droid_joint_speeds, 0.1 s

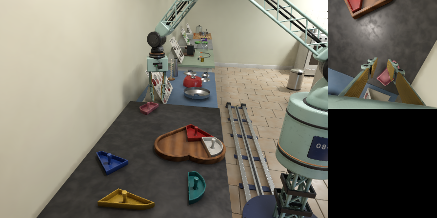R joints 103 50 90 0 41 -120, -158 -836 132, 1 2 -100, 29 -96 -1, 41. Torso joints 227. Base. Camera 1123 -543 646, -89 -18 -42, -20 98 1

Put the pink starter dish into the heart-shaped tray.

[0.10, 0.20, -0.48, 0.00, 0.28, -0.11, 0.77, 0.000, 0.000, 0.000, 0.00]
